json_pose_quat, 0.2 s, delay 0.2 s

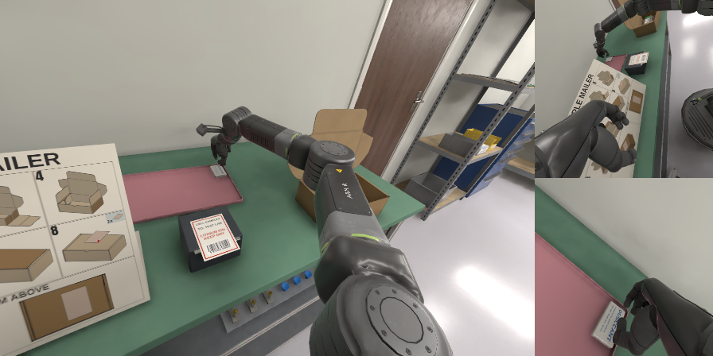R 603 -611 42, 0 0 -100, 90 -44 0, 10, tips 17 29 106, 18 64 108, 6 44 74, -10 40 66, -22 39 60. L 430 77 264, -5 17 -98, -25 95 17, 41, tips 15 -19 124, 24 -75 125, 7 -75 125, -10 -40 66, -21 -39 59. Base. Head -58 28. Camera 128 -80 461, 37 -75 -55, -84 -52 14
{"right": {"position": [0.603, -0.611, 0.042], "rotation": [0.000, 0.849, 0.528, 0.001], "gripper": 0.010, "thumb": [0.017, 0.029, 0.106], "index": [0.018, 0.064, 0.108], "middle": [0.006, 0.044, 0.074], "ring": [-0.010, 0.040, 0.066], "little": [-0.022, 0.039, 0.060]}, "left": {"position": [0.430, 0.077, 0.264], "rotation": [0.014, 0.127, -0.988, -0.086], "gripper": 0.041, "thumb": [0.015, -0.019, 0.124], "index": [0.024, -0.075, 0.125], "middle": [0.007, -0.075, 0.125], "ring": [-0.010, -0.040, 0.066], "little": [-0.021, -0.039, 0.059]}, "base": [0.000, 0.000, 0.000], "head": [-1.020, 0.496]}

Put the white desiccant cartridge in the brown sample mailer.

{"right": {"position": [0.595, -0.603, 0.038], "rotation": [0.000, 0.867, 0.498, 0.000], "gripper": 0.027, "thumb": [0.015, 0.016, 0.108], "index": [0.016, 0.078, 0.108], "middle": [0.006, 0.044, 0.075], "ring": [-0.010, 0.040, 0.067], "little": [-0.021, 0.039, 0.060]}, "left": {"thumb": [0.015, -0.018, 0.124]}}
